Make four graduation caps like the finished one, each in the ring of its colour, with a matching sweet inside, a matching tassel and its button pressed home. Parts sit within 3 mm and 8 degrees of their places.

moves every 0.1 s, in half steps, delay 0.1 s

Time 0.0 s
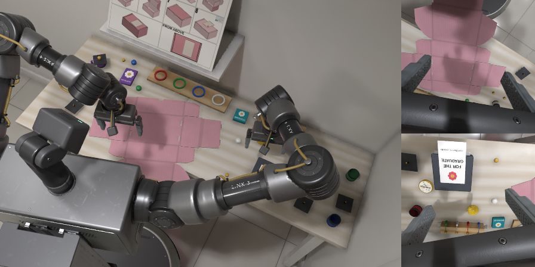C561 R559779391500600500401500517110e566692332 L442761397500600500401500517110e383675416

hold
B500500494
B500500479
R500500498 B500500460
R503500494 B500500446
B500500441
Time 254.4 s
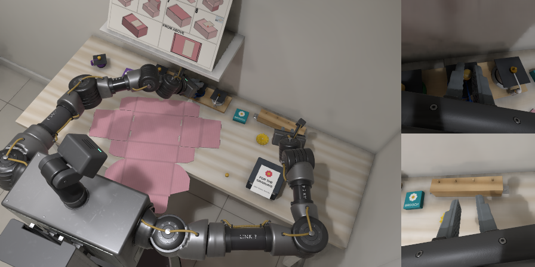C561 R588808427519564574597500476024e578761313 L506821491559560554567500426014e400780448

L500504498
L500504498
hold
L498502500
L498502500
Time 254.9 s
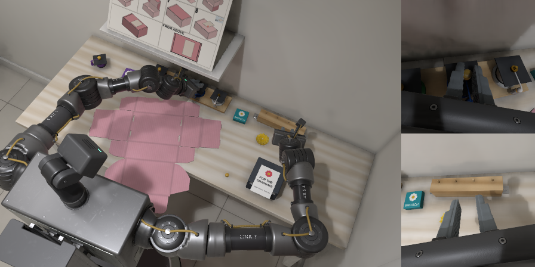C561 R588808427519564574597500476024e578761313 L506822491559560554567500426014e400781447

L498504500
hold
L500502500
L500502500
L500504498
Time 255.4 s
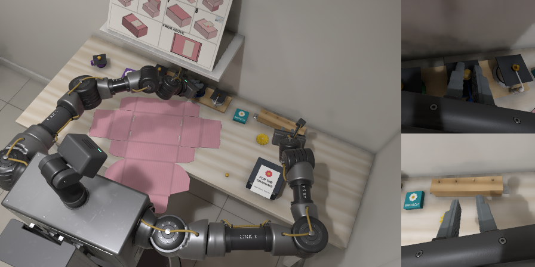C561 R588808427519564574597500476024e578761313 L505823491559560554567500426014e400782447

hold
L500504500
L500506500
L498506500498502500500
L500500500500500500500
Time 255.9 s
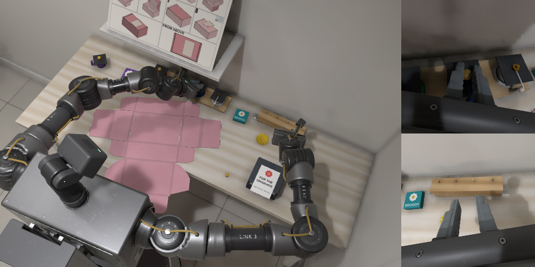C561 R588808427519564574597500476024e578761313 L505824490559560554567500426014e400782447

hold
hold
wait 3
L500502500498502500500
L500504500
L500506500
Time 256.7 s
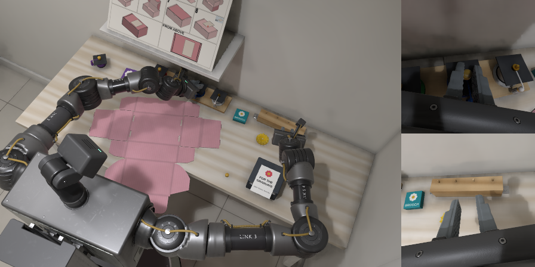C561 R588808427519564574597500476024e578761313 L506824490560560553567500426014e400782447

L500508500
L502510500
L502512502
hold
hold
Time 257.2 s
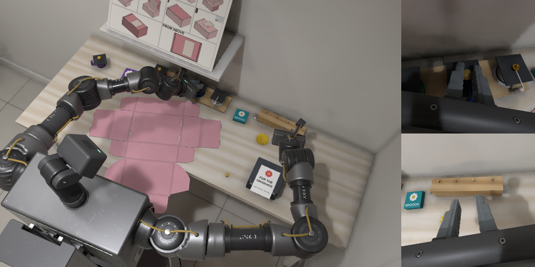C561 R588808426519564574597500476024e578761313 L506824491560559554567500426014e400782447

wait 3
L500508502
L500506500
L500502500
L500498500
hold
L498496498
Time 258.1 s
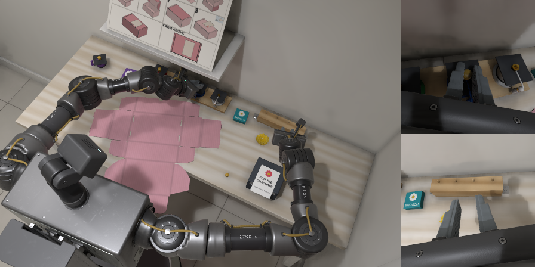C561 R588808427519565574597500476024e578761313 L506823491560560553567500425014e400782447

hold
hold
hold
hold
hold
L500500502
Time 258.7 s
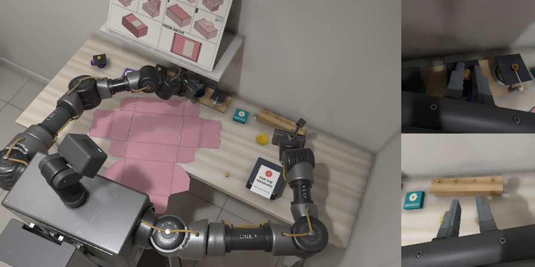C561 R588808427519564574597500476024e578761313 L505823490560560553567500425014e400782448

L499500504
hold
L500502502
L498504500
L498504500
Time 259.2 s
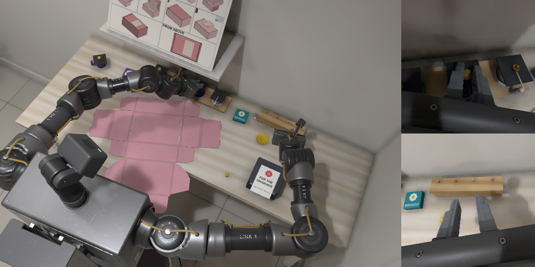C561 R588808427519564574597500476024e578761313 L505823491560560553567500425014e400782447

hold
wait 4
L498502500500500500514
L498502500500500500513
hold
hold
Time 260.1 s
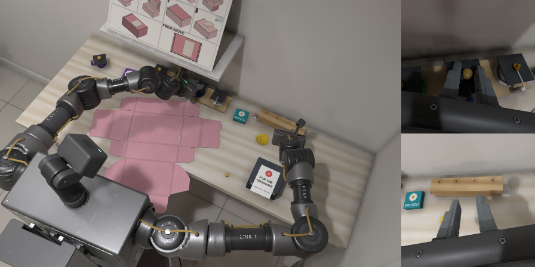C561 R588808427519564574597500476024e578761313 L505824491560560553567500425028e399782448

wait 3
L500500500
hold
hold
L498494502
L496486499
L496476489
L499472471500502500500
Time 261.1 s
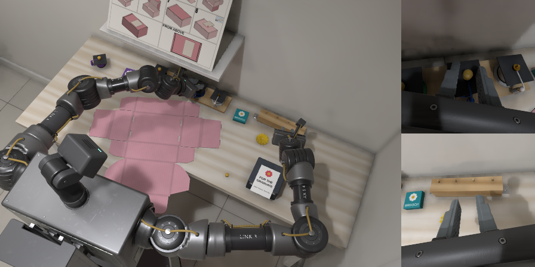C561 R588808427519564574597500476024e578761313 L505822491560560553567500425027e399781448

L506478446500506500500
L516490426500510500500
L523496411500512500500
L528496408500514500500
L528498410500516500500
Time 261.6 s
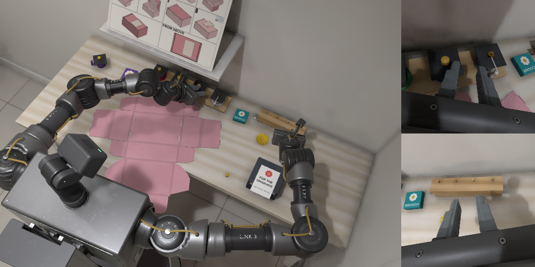C561 R588808427519564574597500476024e578761313 L507818476563560550562500422027e399781448

L527502412500518498500
L527506414500520498500
L525508413500520500500
L525510413500522500500
L527510414500522498500
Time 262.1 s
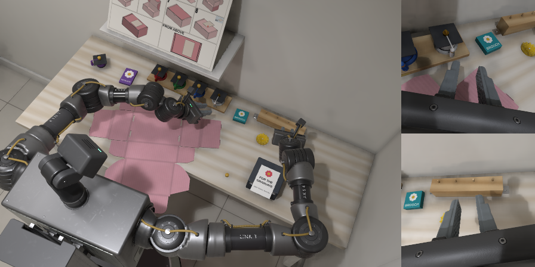C561 R588808427519565574597500476024e578761313 L514819454570559539549500413027e404784445

L524510415500522498500
L524510415500520498500
L525512413500520500500
L525512413500520500500
L527514414500520498500
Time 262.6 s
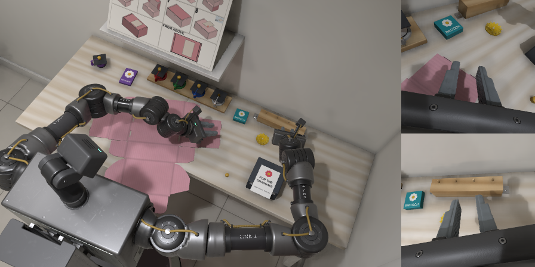C561 R588808427519565574597500476024e578761313 L521822429578558525530500405027e410787440

L527516414500518498500
L527514412500516500500
L527516414500514500500
L526520415
L525524421
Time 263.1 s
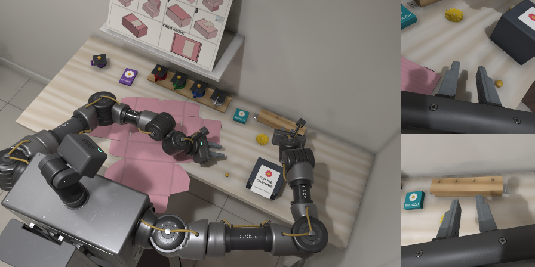C561 R588808427519564574597500476024e578761313 L528826409580558514517500402027e417790435

L523522433
L520520449
L513516466
L508514481
L502508492
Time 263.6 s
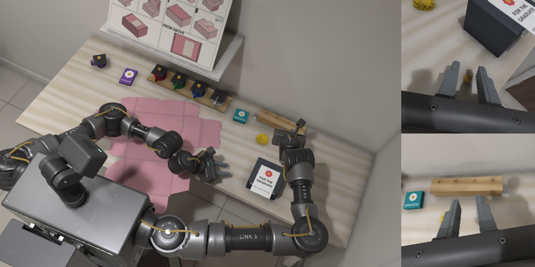C561 R588808427519564574597500476024e578761313 L533831393581558513516500401027e426794426

hold
hold
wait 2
L500502502
L502506502
L501510504
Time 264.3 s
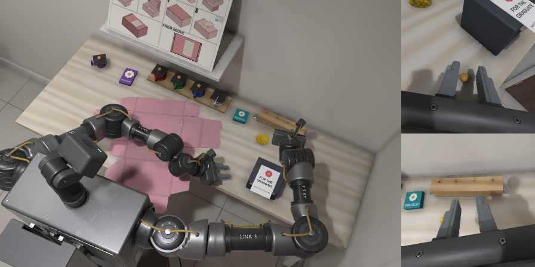C561 R588808427519564574597500476024e578761313 L533832392581557513516500401027e426794425

L502510502500502500500
L500512502
L500512502
L500512502
L500512502
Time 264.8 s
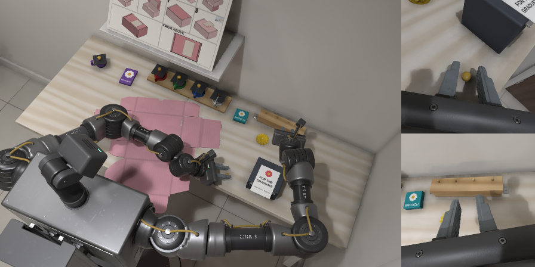C561 R588808427519564574597500476024e578761313 L534835393581557512515500401027e425795425

L498512500
L498510500
L500506500
hold
hold
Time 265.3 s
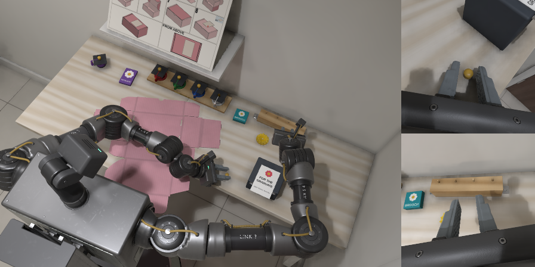C561 R588808427519564574597500476024e578761313 L534838393581558513516500401027e425796425

hold
L498500498
L499500496500500500473
hold
hold
hold
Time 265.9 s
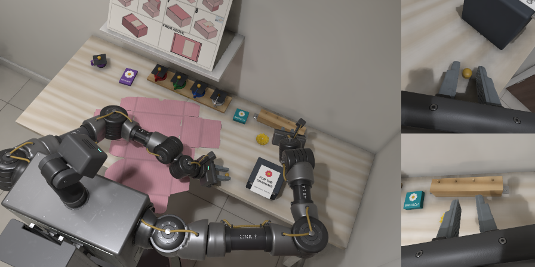C561 R588808427519564574597500476024e578761313 L534838393581558513515500401019e425796425

hold
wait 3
L498492500
L498484500
L498468500
L499456504
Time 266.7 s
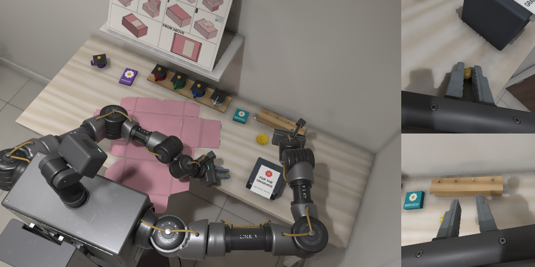C561 R588808427519564574597500476024e578761313 L533837393581558513515500401014e425796425

L498452530500496500500e496486509
L497460558500490500500e488486518
L495470580500488500500
L494478584500488500500
L491482588500486500500
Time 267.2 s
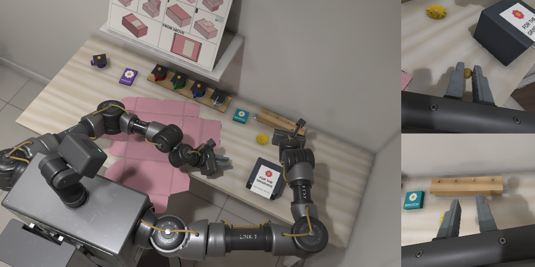C561 R588808427519565574597500476024e578761313 L533827403580557517521500402014e424792429

L491484588500486498500
L493486588500486498500
L493488588500486500500
L493488590500486500500
L492486586500486500500
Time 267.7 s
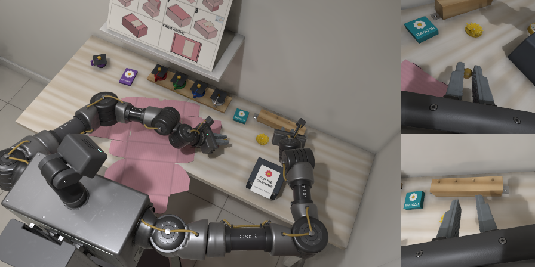C561 R588808427519564574597500476024e578761313 L531823428577557527533500406014e418787436

L491486590502484500500
L491486588502484500500
L491486588500482500500
L487486587500482500500
L487488587500484500500
